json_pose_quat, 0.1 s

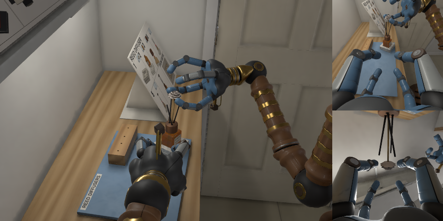R 557 -326 260, 77 64 0, -46 55 70, 80, tips 0 -50 179, 50 0 178, 0 50 178, -50 0 179. L 503 -59 186, 21 -89 -41, -62 -44 65, 60, tips 0 40 179, 40 0 179, 0 -40 179, -40 0 179. Camera 269 619 787, 27 -80 -53, -94 -33 2
{"right": {"position": [0.557, -0.326, 0.260], "rotation": [0.522, 0.027, 0.708, 0.474], "gripper": 0.080, "thumb": [0.000, -0.050, 0.179], "index": [0.050, 0.000, 0.178], "middle": [0.000, 0.050, 0.178], "ring": [-0.050, 0.000, 0.179]}, "left": {"position": [0.503, -0.059, 0.186], "rotation": [0.476, 0.807, -0.231, 0.264], "gripper": 0.060, "thumb": [0.000, 0.040, 0.179], "index": [0.040, 0.000, 0.179], "middle": [0.000, -0.040, 0.179], "ring": [-0.040, 0.000, 0.179]}}

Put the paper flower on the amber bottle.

{"right": {"position": [0.548, -0.333, 0.260], "rotation": [0.522, 0.027, 0.708, 0.475], "gripper": 0.078, "thumb": [0.000, -0.048, 0.178], "index": [0.049, 0.000, 0.178], "middle": [0.000, 0.049, 0.178], "ring": [-0.048, 0.000, 0.178]}, "left": {"rotation": [0.475, 0.807, -0.231, 0.263], "index": [0.039, 0.000, 0.179], "middle": [-0.001, -0.040, 0.179]}}
